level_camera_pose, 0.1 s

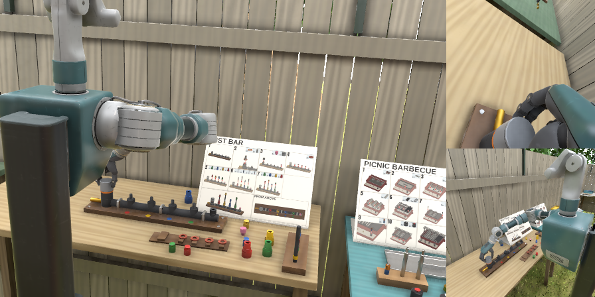R -397 637 1523, 0 100 0, -89 0 46, 39, tips 14 17 124, 24 72 126, 6 72 125, -10 43 56, -22 42 51. Base. Camera 745, 2 30 95, 100 -5 0
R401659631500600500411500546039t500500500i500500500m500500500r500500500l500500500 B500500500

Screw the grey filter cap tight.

R401659631500600500421500561025t504519496i499490497m500491497l501499500
